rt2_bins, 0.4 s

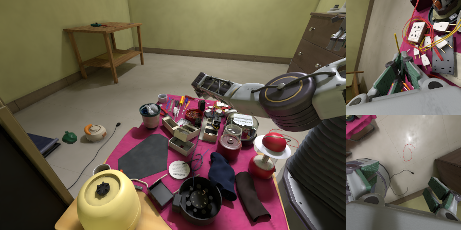R 465 -366 381, 0 0 -100, 0 -100 0, 112. L 750 207 124, 45 -62 -64, -84 -6 -54, 2. Camera 128 787 567, 71 -40 -58, -48 -88 0

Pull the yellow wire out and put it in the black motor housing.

0 128 128 128 128 128 128 0 127 127 134 128 128 128 255
